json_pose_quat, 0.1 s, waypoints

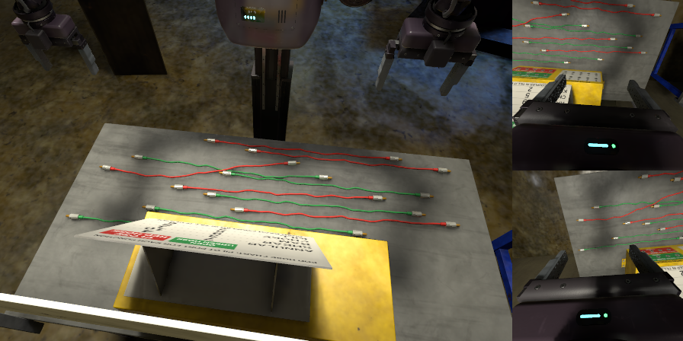R 390 -438 463, 0 0 -100, 0 100 0, 110. L 433 322 533, 0 0 -100, 0 100 0, 110. Base. Camera 937 102 956, -54 -9 -84, -15 99 -1
{"right": {"position": [0.390, -0.438, 0.463], "rotation": [0.001, 0.000, -1.000, 0.000], "gripper": 0.110}, "left": {"position": [0.433, 0.322, 0.533], "rotation": [0.001, 0.000, -1.000, -0.001], "gripper": 0.110}, "base": [0.000, 0.000, 0.000]}

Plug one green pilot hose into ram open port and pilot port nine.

{"right": {"position": [0.382, -0.449, 0.453], "rotation": [0.000, 0.000, -1.000, 0.000], "gripper": 0.070}, "left": {"position": [0.431, 0.332, 0.513], "rotation": [0.000, 0.000, -1.000, 0.000], "gripper": 0.070}}
